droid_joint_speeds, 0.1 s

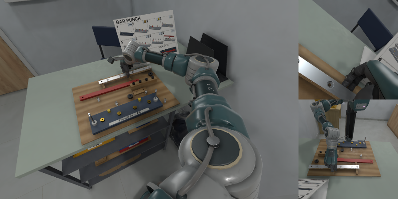R joints 64 63 -68 75 56 -54 40, 642 -452 837, 1 0 -100, 93 -37 1, 27, tips 15 25 125, 24 66 126, 6 67 126, -10 40 66, -22 39 59. Torso joints 630. Base. Camera 105 -63 1348, 43 -48 -76, -75 -67 0

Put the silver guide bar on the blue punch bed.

[0.00, 0.00, 0.00, 0.00, 0.00, 0.00, 0.00, 0.90, 0.000, 0.021, 0.000, 0.000, 0.000, 0.000, 0.000, -0.022, 0.001, 0.000, 0.000, 0.000, 0.000, 0.000, 0.000, 0.000, 0.000, 0.000, 0.00]
